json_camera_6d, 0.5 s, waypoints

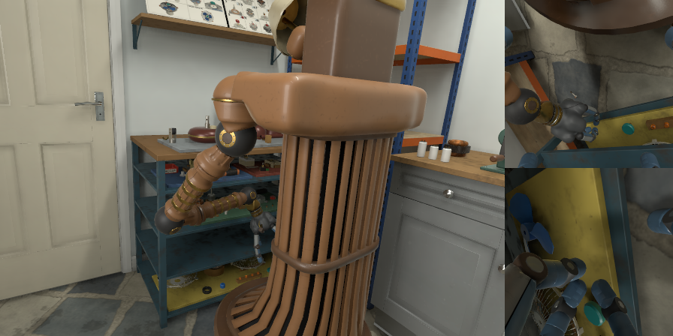R 233 574 1841, -28 53 80, -55 59 -59, 16, tips 0 -18 179, 90 0 179, 0 18 179, -17 0 179. L 105 375 1507, 44 87 22, -64 48 -60, 195, tips 0 110 179, 110 0 179, 0 -110 179, -110 0 179. Base. Camera 1123, 6 -97 -24
{"right": {"position": [0.233, 0.574, 1.841], "rotation": [0.785, 0.606, -0.129, -0.554, 0.592, -0.586], "gripper": 0.016, "thumb": [0.000, -0.018, 0.179], "index": [0.090, 0.000, 0.179], "middle": [0.000, 0.018, 0.179], "ring": [-0.017, 0.000, 0.179]}, "left": {"position": [0.105, 0.375, 1.507], "rotation": [0.630, -0.126, -0.766, -0.637, 0.480, -0.603], "gripper": 0.195, "thumb": [0.000, 0.110, 0.179], "index": [0.110, 0.000, 0.179], "middle": [0.000, -0.110, 0.179], "ring": [-0.110, 0.000, 0.179]}, "base": [0.000, 0.000, 0.000]}

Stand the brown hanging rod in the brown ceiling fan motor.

{"right": {"position": [0.261, 0.592, 1.852], "rotation": [0.425, 0.730, -0.535, -0.894, 0.248, -0.373], "gripper": 0.016, "thumb": [0.000, -0.018, 0.179], "index": [0.090, 0.000, 0.179], "middle": [0.000, 0.018, 0.179], "ring": [-0.017, 0.000, 0.179]}, "left": {"position": [0.105, 0.375, 1.507], "rotation": [0.630, -0.124, -0.767, -0.638, 0.482, -0.601], "gripper": 0.195, "thumb": [0.000, 0.109, 0.179], "index": [0.109, 0.000, 0.179], "middle": [0.000, -0.109, 0.179], "ring": [-0.109, 0.000, 0.180]}, "base": [0.000, 0.000, 0.000]}
